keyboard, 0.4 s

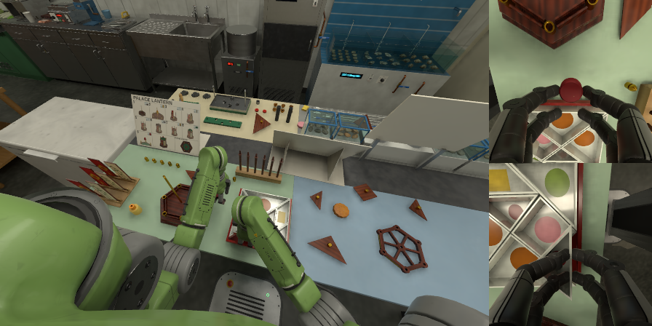R 12 715 189, 1 100 0, -22 0 -97, 0, tips 19 -5 145, 18 7 145, -18 6 145, -18 -6 146. L -102 686 350, 0 100 0, 24 0 97, 28, tips 19 22 147, 18 -22 147, -18 -20 146, -18 19 146. Base. Camera 1657, 0 79 61, 100 0 0

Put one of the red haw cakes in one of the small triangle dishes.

R> a21 f4 s4 L> x16 thumb 0 -5 -1 index 0 7 -2 middle 0 6 -2 ring 0 -6 -2
